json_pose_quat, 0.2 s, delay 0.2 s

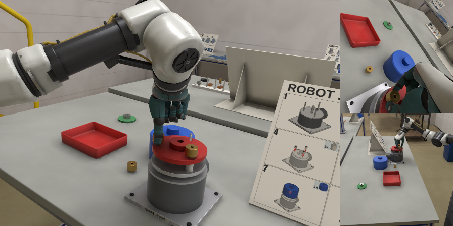R 496 -585 152, 0 0 -100, 81 59 0, 9, tips 17 29 124, 16 63 124, 6 45 63, -10 42 56, -22 41 51. Base. Camera 79 -900 387, 77 54 -33, 60 -80 8
{"arm": {"position": [0.496, -0.585, 0.152], "rotation": [0.001, 0.453, 0.892, 0.000], "gripper": 0.009, "thumb": [0.017, 0.029, 0.124], "index": [0.016, 0.063, 0.124], "middle": [0.006, 0.045, 0.063], "ring": [-0.010, 0.042, 0.056], "little": [-0.022, 0.041, 0.051]}, "base": [0.000, 0.000, 0.000]}

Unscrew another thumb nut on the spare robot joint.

{"arm": {"position": [0.497, -0.583, 0.151], "rotation": [0.000, 0.378, 0.926, 0.001], "gripper": 0.000, "thumb": [0.015, 0.042, 0.120], "index": [0.018, 0.053, 0.122], "middle": [0.006, 0.044, 0.063], "little": [-0.021, 0.041, 0.051]}}
